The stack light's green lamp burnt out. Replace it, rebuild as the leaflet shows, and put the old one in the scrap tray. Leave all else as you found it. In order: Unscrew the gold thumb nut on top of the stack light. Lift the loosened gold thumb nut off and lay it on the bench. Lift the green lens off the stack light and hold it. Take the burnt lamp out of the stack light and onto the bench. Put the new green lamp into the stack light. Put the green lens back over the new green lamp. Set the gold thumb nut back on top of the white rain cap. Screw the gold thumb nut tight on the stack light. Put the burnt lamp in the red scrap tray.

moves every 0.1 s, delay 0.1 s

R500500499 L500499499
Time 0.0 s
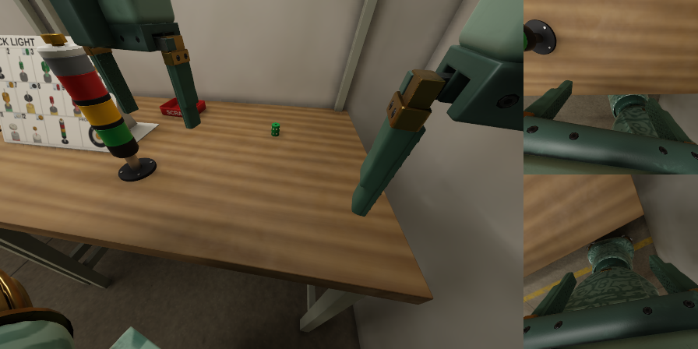C544 R535527267500600500592500462110e601493247 L463527312500600500592500461110e398499300

R500498499 L500498499
R500495499e499495497 L499496499e499496498
R499491499e498490495 L499492499e499490496
R499488498e498486493 L499487498e499484493
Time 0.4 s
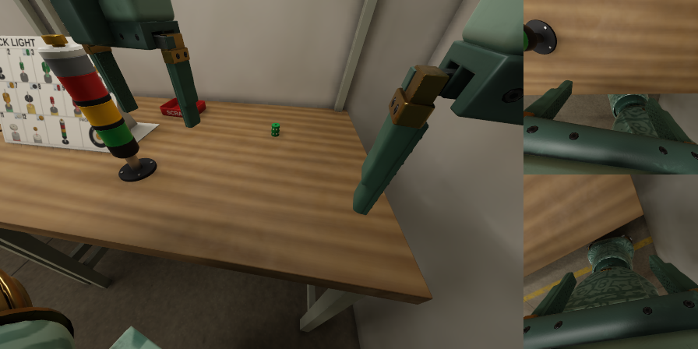C544 R535526267500600500592500462110e601493247 L463527312500600500592500461110e398499300

R499485498501500500500e498483492 L500483498501500500500e499479491
R500481498e497480491 L500481499e498474488
R500477499e496477490 L500478499e499468485
R500475499e495475489 L499474498e499463481
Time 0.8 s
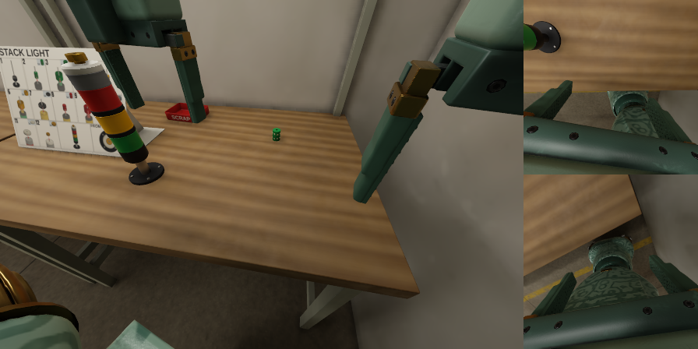C544 R536526270500600501592501462110e601493247 L465527315500600500592500461110e400498300

R500473499e495473489 L500472498e500461479
R500475499e495474490 L500475499e500462481
R500477499e496475490 L499475498502500499500e499466483
R500477500e496475491 L497472495e496471485
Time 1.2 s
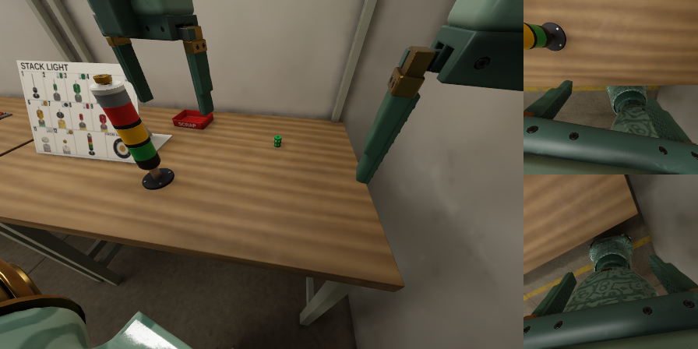C544 R538525275500600501592501462110e602493247 L467526320500600500592500461110e402492297

R500477499e496476491 L496470492503500499500e495474487
R500477499e496476492 L496470491503500499500e495475488
R500478500e496476492 L497471491503500499500e495476488
R500479500e496477493 L497472491502500499500e496476489
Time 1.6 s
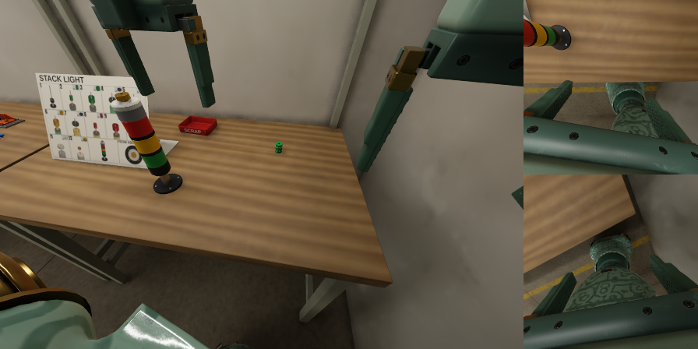C544 R540526280500600501592501462110e602492248 L467524321502600504592500461110e402490295

R500478499e496477493 L496472491502500499500e496476489
R500477499e496477493 L496471491502500499500e495476489
R500477500e496476494 L496471492502500499500e496475489
R500478500e496476494 L497471492502500499500e496475490
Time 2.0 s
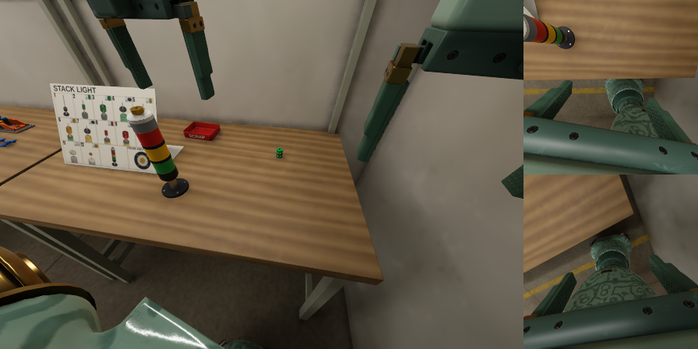C544 R542526283500600501592501462110e602492248 L468521321503600507592500461110e402489294

R500477500e495476494 L497471492502500499500e496476490
R500478500e496477494 L497472492502500499500e496476490
R500478499e496477495 L497472492502500499500e496476491
R500477499e496476495 L497472493502500500500e497476491
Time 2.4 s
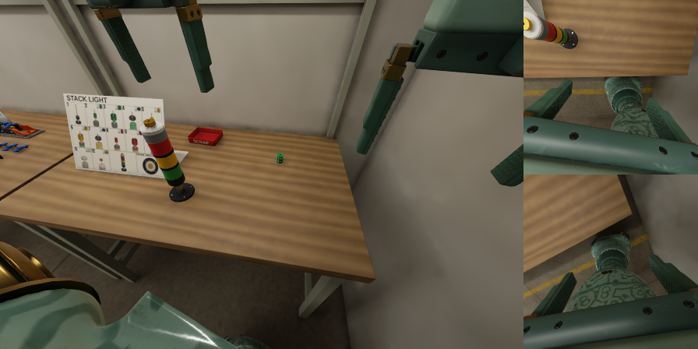C544 R543526287500600501592501462110e602492249 L468519321505599510592500461110e401488293

R500476500e496475495 L497471493502500500500e497475491
R500476500e496475495 L497471493502500499500e496475491
R500477500e496476495 L497472493e496476492
R500478500e496477496 L497473494501500499500e497476492
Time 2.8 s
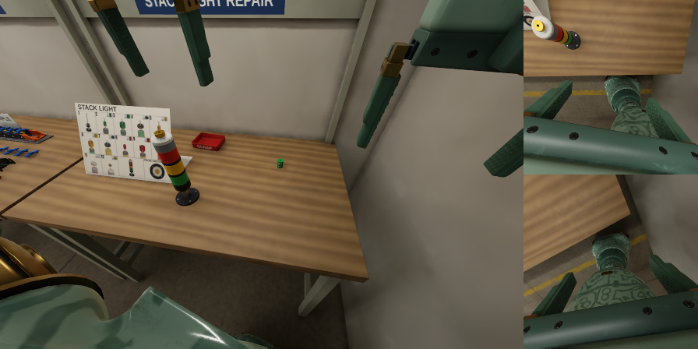C544 R544526290499600501592501462110e602491250 L468517322506599513592500461110e401488293

R500478500e497477496 L497474494e497477493
R500477500e497476496 L498473494502500500500e497476493
R500477500e496476496 L498472494502500500500e498476493
R500477499e497477496 L498473495e498476493
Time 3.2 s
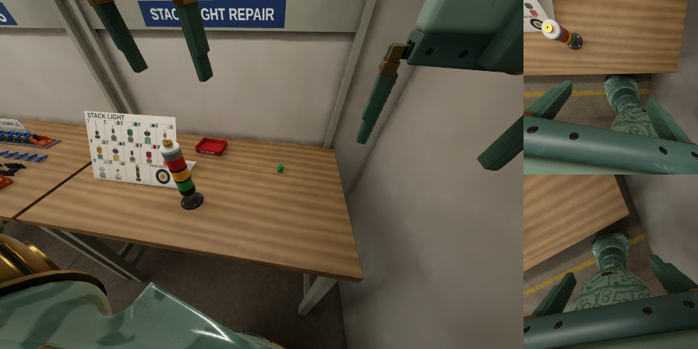C544 R546527293499600501592501462110e602491250 L468515322506599515592500461110e401488292

R500477499e497477497 L498474495501500499500e497477494
R501478500e497477497 L498475496e497478495
R500478501e497477497 L498475496501500499500e498478495
R500479500e497478498 L498476496501500500500e498478495
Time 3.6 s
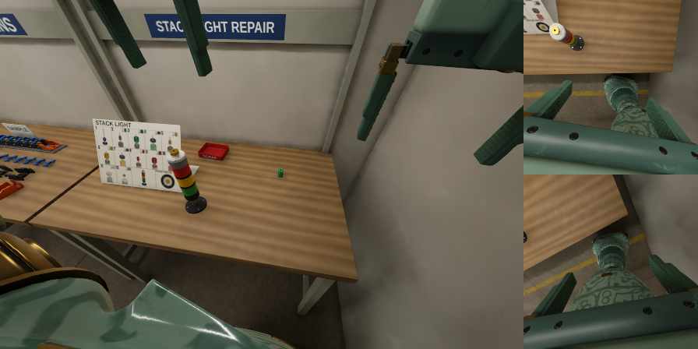C544 R547527295500600501592501462110e602491251 L468514322507598516592500461110e401487292

R500480500e498478498 L498476496501500500500e498478496
R501482500e499480499 L499480496501500500500e498479497
R501485500499500500500e499482500 L499483497e497482498
R500489500e499487500 L499488499e498487499
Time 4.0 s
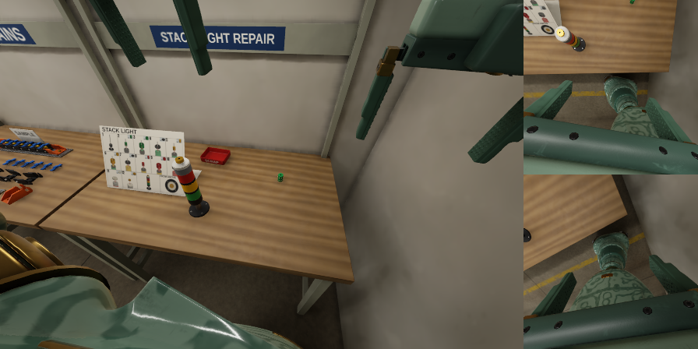C544 R547528297499600501592501462110e602491252 L468514322507598518592500461110e401487292

R500492500e499491499 L500491500e499492499
hold
hold
L500499499
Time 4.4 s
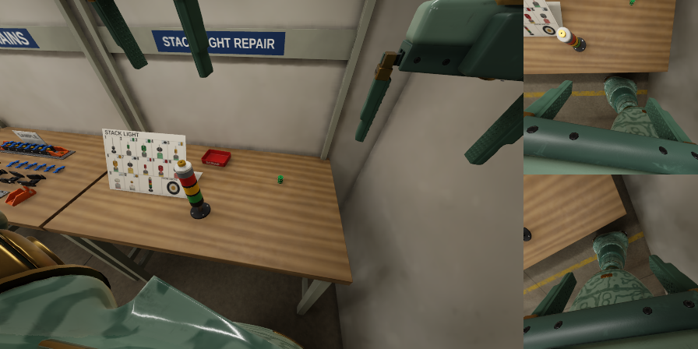C544 R548529297499600500592500462110e602490252 L468515323507598518592500461110e400486292

hold
hold
R495502498498502503460 L504501503499498497474
R489504496494504506460 L509504507496496495500e502507513
R482507494488507511460 L516509513492493491500e505514524
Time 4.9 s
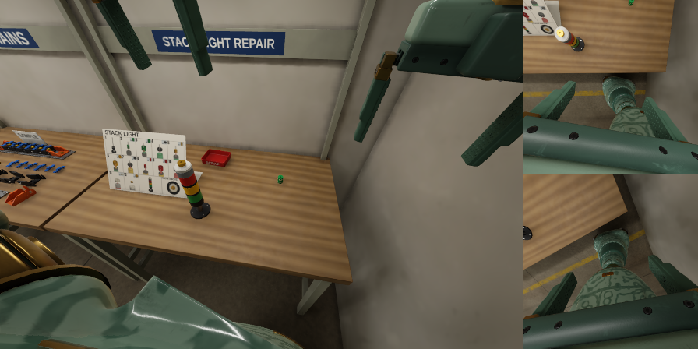C544 R546529297497600498592502460092e602491253 L469515323510598517593497463087e401487293

R475509493484510515489 L522514519489489488500e507520531
R468509492479513519500 L529518525486485485500e508523532
R463505491475515522500 L534521529484482483500e509523529
R460500493472516522500 L536522530482479482500e509524526
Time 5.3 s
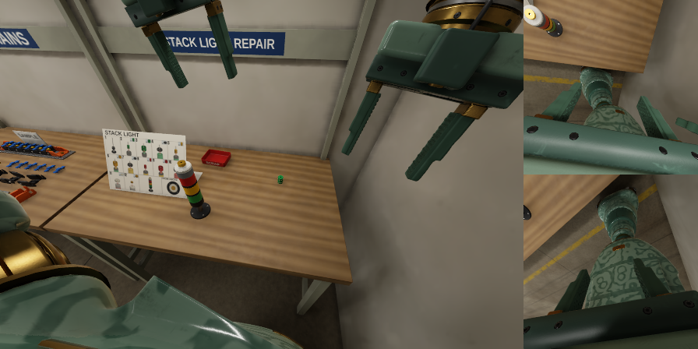C544 R535533294472593475583510445066e602499260 L479522332525597503595476482084e403494304

R460495496471517521500 L536522530481478482500e508524523
R460491500471518520500 L534523530481477482500e507524521
R461487504471518519500 L534523531480476482500
R463483508470518518500 L533523531479475483500
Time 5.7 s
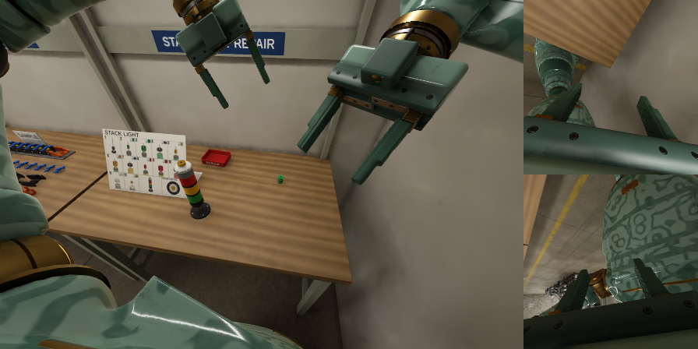C544 R518531293440564453564503423066e601515269 L494531345549586490586454522084e408503314

R465480513469518516500 L532524531479475484500
R468479518469518514500 L530525531479476485500
R470479522470518513500e492525508 L529525531479476485500
R472479526469518512500e492522507 L528526531478475485500
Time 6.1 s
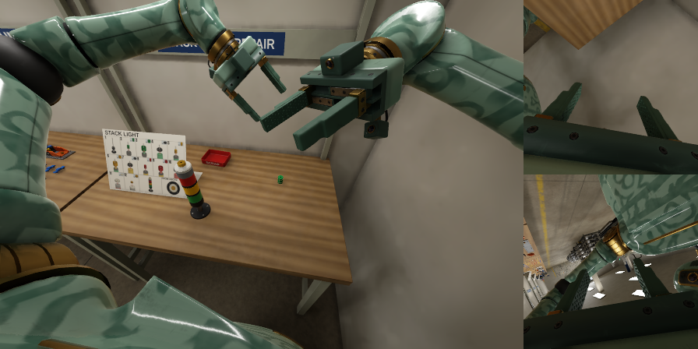C544 R504523299417527450545477413066e597529275 L507542358571569486560452564084e411514322

R474480529468518512500e492522506 L527527530478475485500
R476483533468518510500e492520506 L525531528477475486500
R479482536468517509500e492514505 L524528527476476486500e507525508
R481486538468517508500 L522531523475477487500
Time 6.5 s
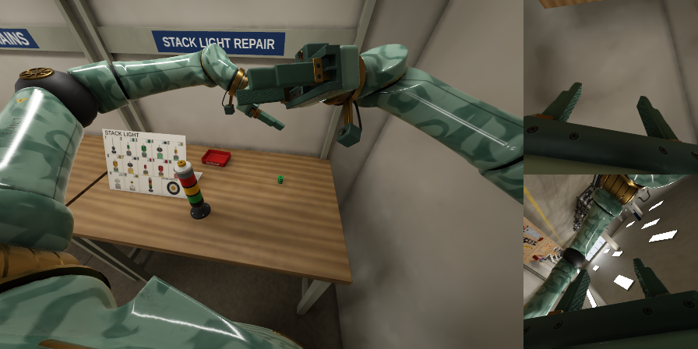C544 R494514312405495468530444423066e593536278 L518554370586550495523470593084e415525326

R483488539469516508500 L521530520475477487500
R486492540468516507500 L520533515474478487500
R488495541468516507500 L518532512473479487500
R490499542468516506500 L517532507472480487500
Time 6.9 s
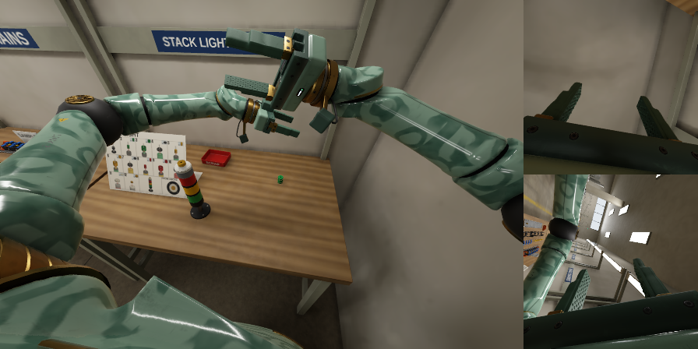C544 R487510329403476496522416450066e589541280 L527567378594534508489506599084e419537329

R493503542468516506500 L515531503472481487500
R496507541468516506500 L512530499471482487500
R498511540468516505500 L510529495470484488500
R500515537469516505500 L507527493470485489500
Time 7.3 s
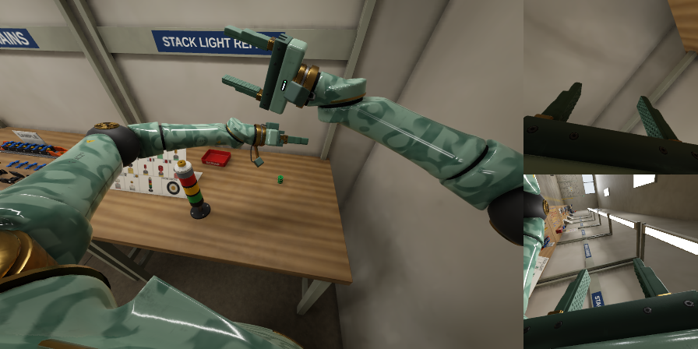C544 R484512346408474529523404488066e586542281 L533580379595523522470549582084e422550329

R503518535469517505500 L506526490470486489500
R506521533470517505500 L503525489470487489500
R509524530470518504500 L500523488470488489500
R512527527470518504500 L498522487469488490500
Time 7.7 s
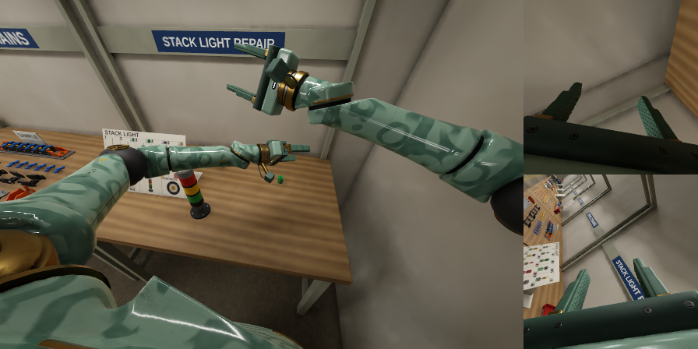C544 R486520361419487557532409525066e584537282 L535591376593519531468583545084e422562327

R515530524471518504500 L496522485469488490500
R518532520472519504500e495483500 L494522484469489490500e496516492
R521534516472520503500e494484500 L491522484468489490500e491522485
R524536512472520503500e495483499 L488522482464488489500e488525481
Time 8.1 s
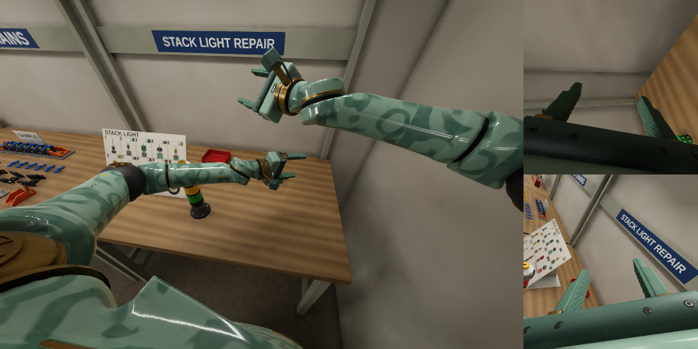C544 R492533371437511577548428550066e582530283 L533600370590521538477597501084e420571322

R526536508473521503500 L485524479461488489500
R529537503473522502500 L484521479462488489500
R531537498473522502500 L483519479463488489500
R533536494474522502500 L481519477463489490500
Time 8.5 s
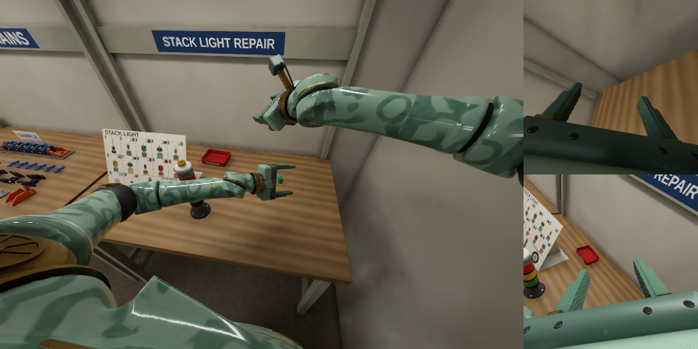C544 R504549374460541582567452557066e581525282 L527609362587529540497584445084e414580314

R534536490474522502500e496490499 L479519475463489490500
R535533485475523501500 L477517473462488490500
R535531481475523501500 L476515472462488491500
R535529477475523501500 L479512474467490492500
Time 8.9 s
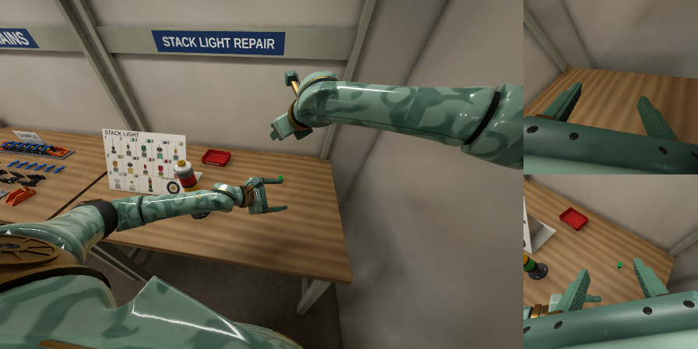C544 R518564369484569570585474545066e580521282 L517617350585537536520541411084e406584305

R535527474475523502500 L482510478472492494500
R534525471475523502500 L487506484480494496500
R532522469475523503500 L492503489487496497500
R528518467475523503500 L496502494493498499500
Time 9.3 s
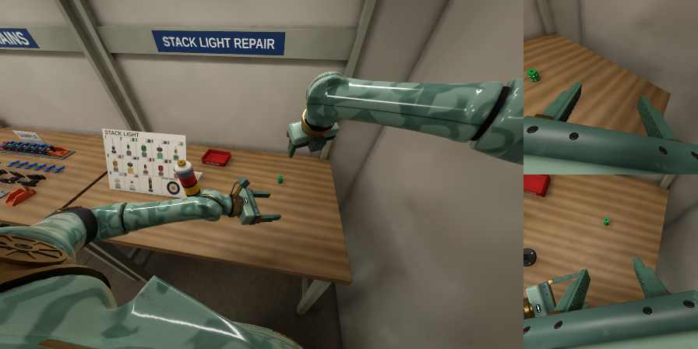C544 R532576358500590543597490521066e580520281 L510621342585543532533504406084e399583299

R525514467476522504500
R519509470479519504500
R514506475482516504500
R510503482487512503500
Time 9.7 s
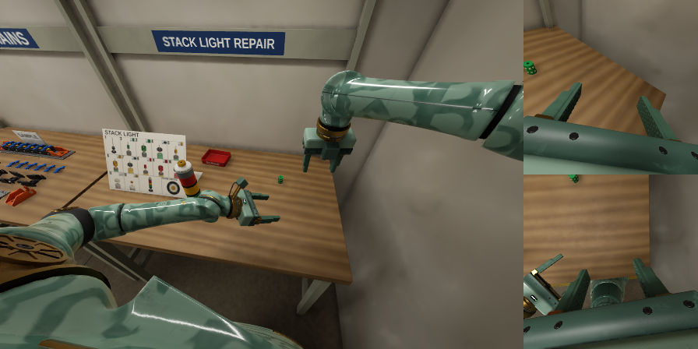C544 R542581345503599512600498493066e582519281 L510621341584544531534500406084e398583299

R506501488491507503500
R503500494495503502500
hold
hold
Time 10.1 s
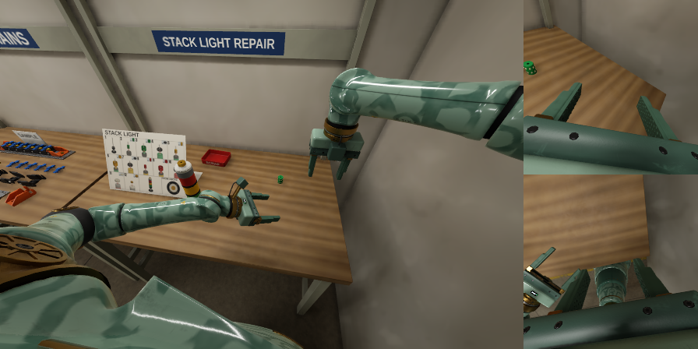C544 R544582341500600500599500484066e583520280 L510621341584544531534500406084e398583299

hold
B501502505
B503507517
B506512529
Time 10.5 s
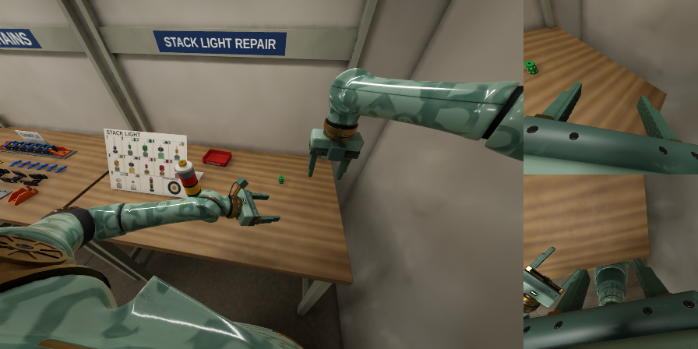C544 R544582341500600500599500484066e583520280 L510621341584544531534500406084e398583300

B507513532
B504509522
hold
R504498496501501500500 B501501503
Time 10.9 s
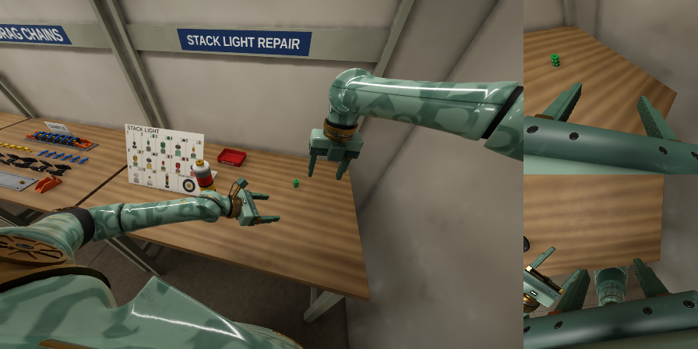C544 R544582341500600500599500484066e584520279 L510621341585544530534500406084e399582298

B501501503
R499500501500500500500 B501502505
B501503506
B502504508
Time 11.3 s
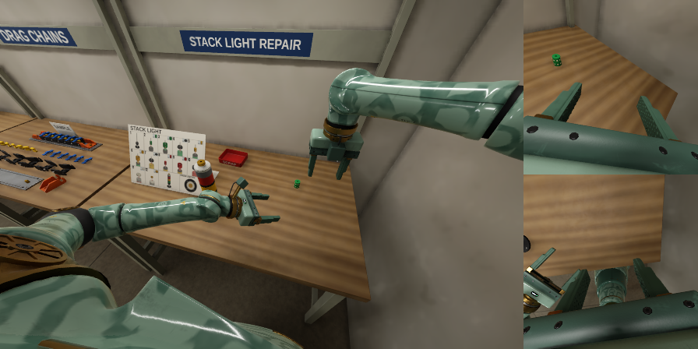C544 R544582341500600500599500484066e583520280 L510621341584544531534500406084e398583299

B502504510
B502504511
B503505512
B503506514
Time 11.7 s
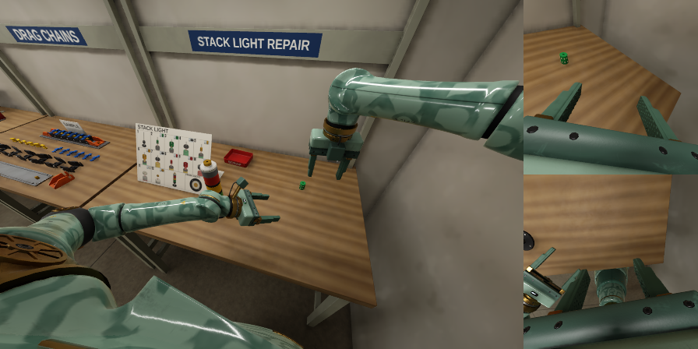C544 R544582341500600500599500484066e583520280 L510621341584544531534500406084e398583299

B503506516
B503506516
B503507516
B504507517
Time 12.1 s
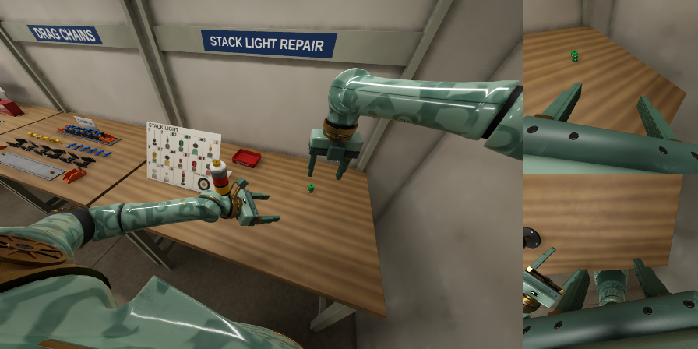C544 R544582341500600500599500484066e583520280 L510621341584544531534500406084e399583299

B504507518
R500500500 B504507519
B503508518
B503508518
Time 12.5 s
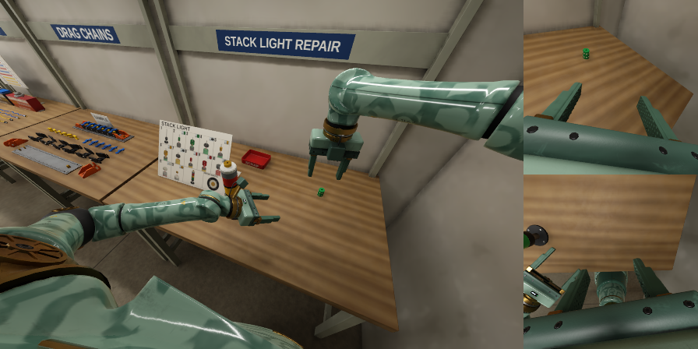C544 R544582341500600500599500484066e583520279 L510621341584544531534500406084e399583299

B504507518
B504507517
B503507516
B503506516
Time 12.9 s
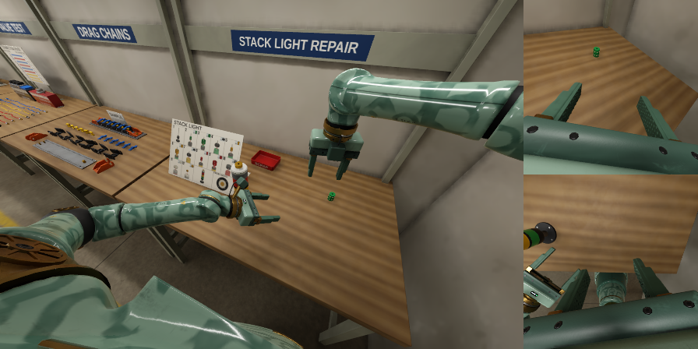C544 R544582341500600500599500484066e583520280 L510621341584544531534500406084e399583299

B503506515
B503506514
B503505512
B502504511
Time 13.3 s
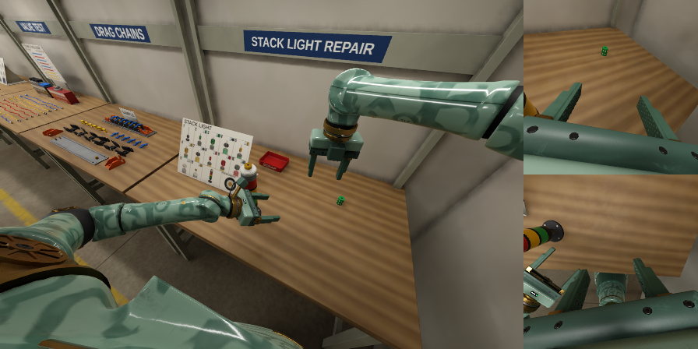C544 R544582341500600500599500484066e583520280 L510621341584544531534500406084e399583299

B502504510
B502504509
B501503507
B501502505
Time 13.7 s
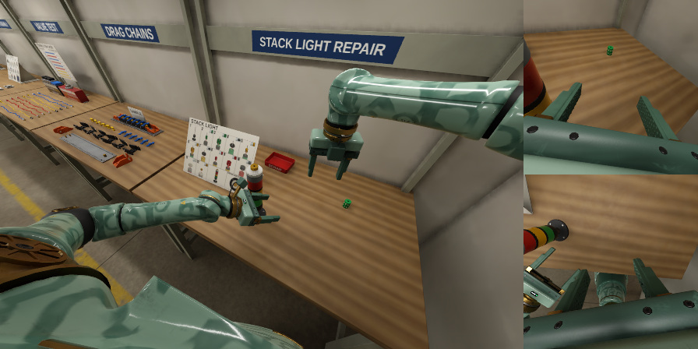C544 R544582341500600500599500484066e583520280 L510621341584544531534500406084e398583299

hold
B500501501
hold
B500500501
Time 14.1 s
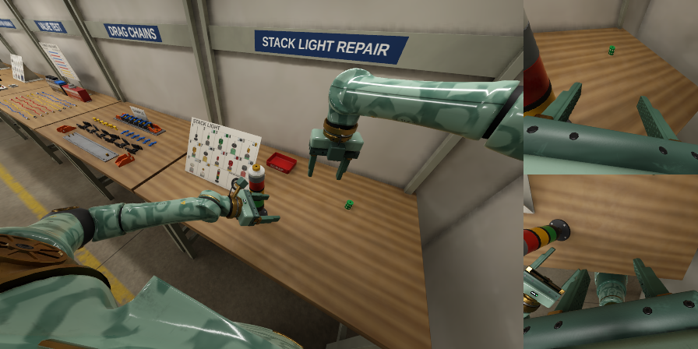C544 R544582341500600500599500484066e582520280 L510621341584544531534500406084e398583299

B501500502
hold
B500501502
B500502503
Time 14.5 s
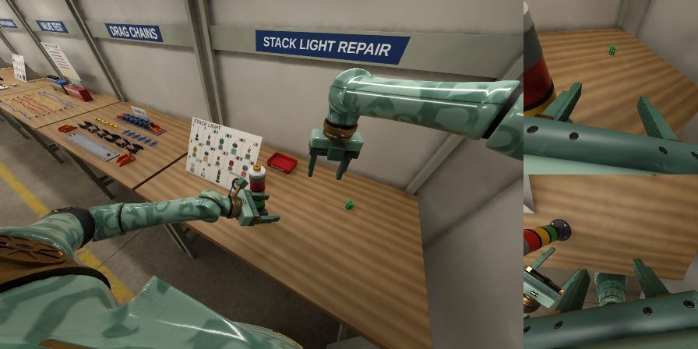C544 R544582341500600500599500484066e582520280 L510621341584544531534500406084e398583299

B501502504
B501502505
B501502505
B501502505
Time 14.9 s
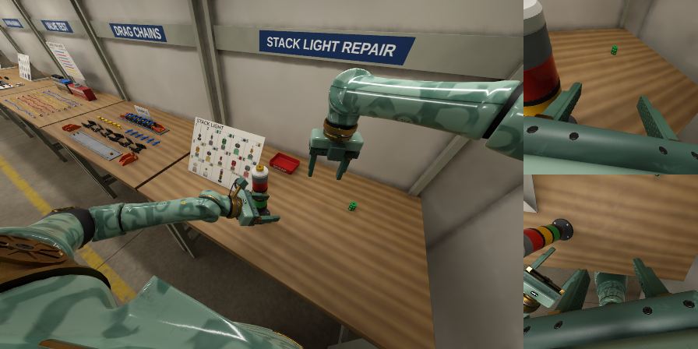C544 R544582341500600500599500484066e583520280 L510621341584544531534500406084e398583299

B501502506
B501502507
B502503507
B502503507
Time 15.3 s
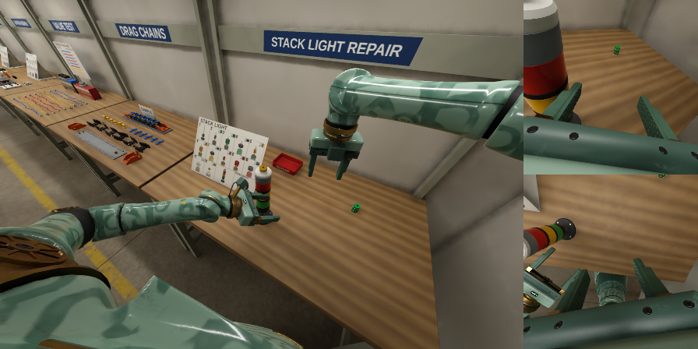C544 R544582341500600500599500484066e583520280 L510621341584544531534500406084e398583299

B502503507
B502503508
B501503508
B501504509
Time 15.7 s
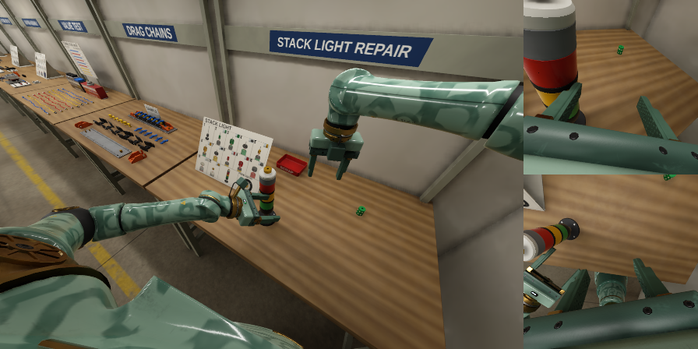C544 R544582341500600500599500484066e583520280 L510621341585544530534500406083e398583299

B502504509
B502504509
B502504509
B502504509
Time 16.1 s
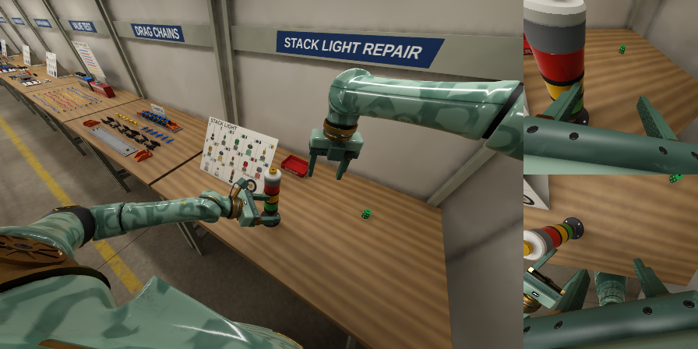C544 R544582341500600500599500484066e583520280 L510621340585544529533500405083e398582300

B502503509
B502503509
B502504509
B502504509
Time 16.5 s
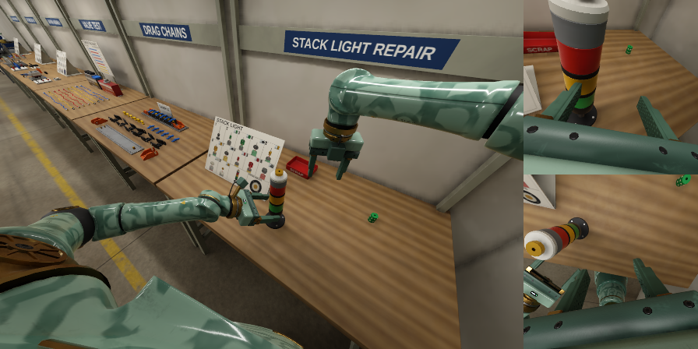C544 R544582341500600500599500484066e583520280 L510621341585544530534500406084e398582299

B502504509
B502503509
B501503509
B501503508
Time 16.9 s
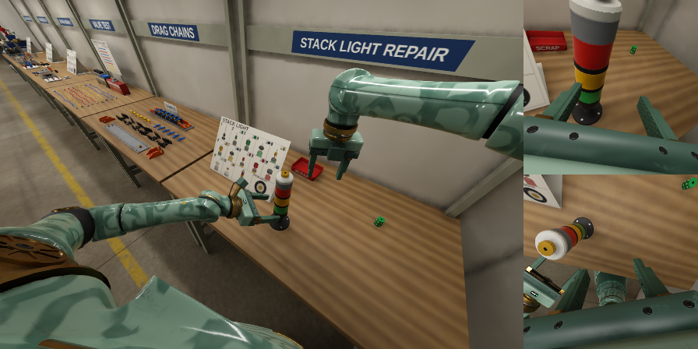C544 R544582341500600500599500484066e583520280 L510621341584544531534500406084e398583299

B502504508
B502504508
B501503508
B501502507
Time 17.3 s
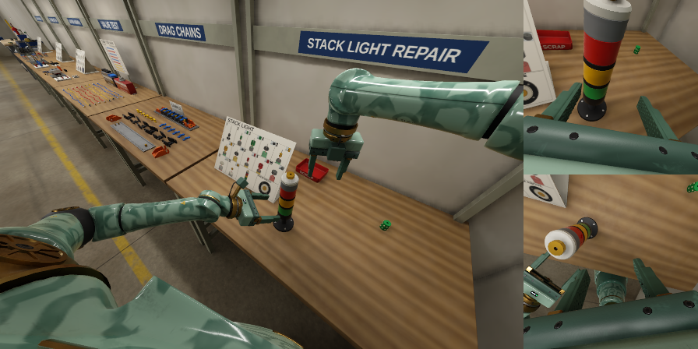C544 R544582341500600500599500484066e583520280 L510621341584544531534500406084e398583299

B502502507
B502503506
B501503506
L499500500 B501502505
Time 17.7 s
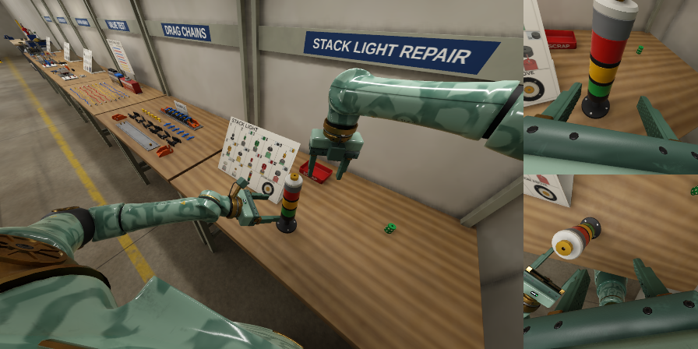C544 R544582341500600500599500484066e583520280 L510621341584544531534500406084e398583299

B501502504
B501502504
B501501504
B500501503
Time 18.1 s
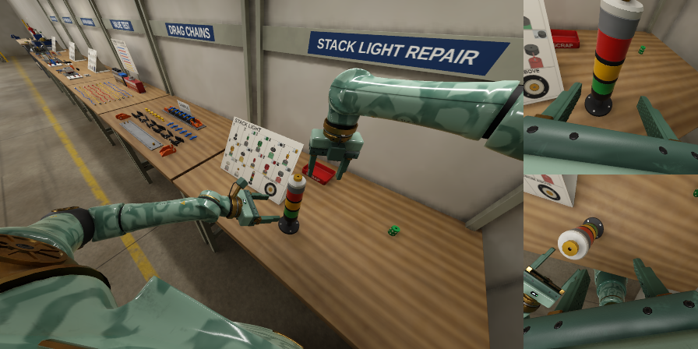C544 R544582341500600500599500484066e583520280 L510621341584544531534500406084e398583299

B500501502
B500501502
hold
hold
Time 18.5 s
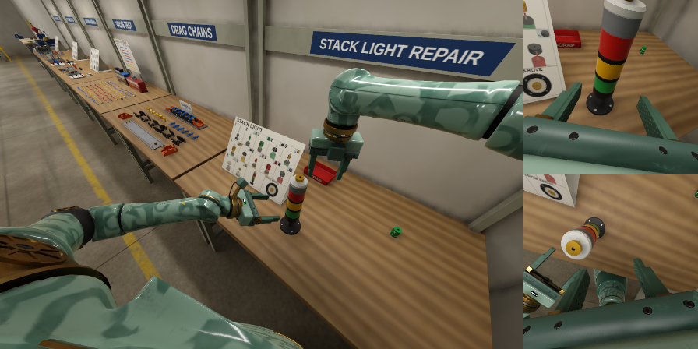C544 R544582341500600500599500484066e583520281 L510621341584544531534500406084e398583299

B502503508
B505509521
B506513531
B506512529
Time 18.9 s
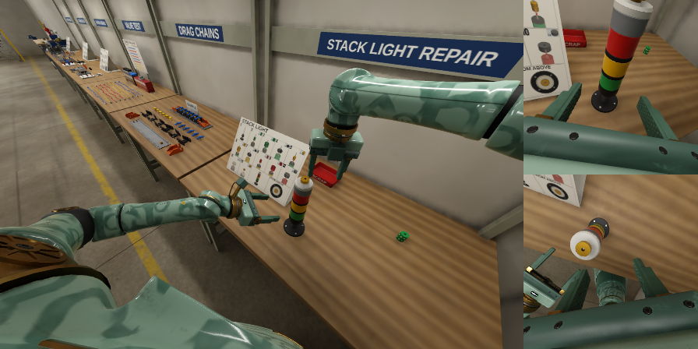C543 R544582342500600501599500484066e583520279 L509621341584544531534500406084e398583300

B503506515
hold
hold
hold
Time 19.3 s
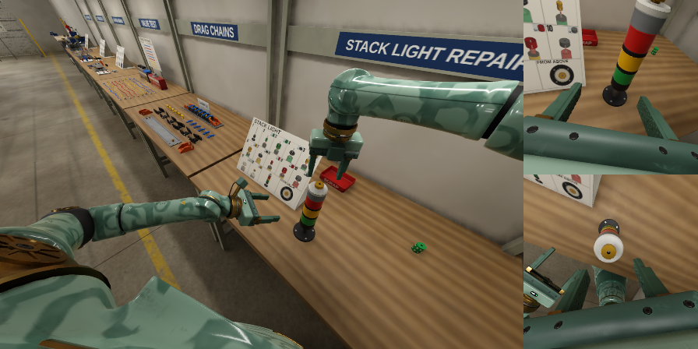C544 R544582341500600500599500484066e582520281 L510621341585544531534500406084e398582299

hold
hold
hold
hold
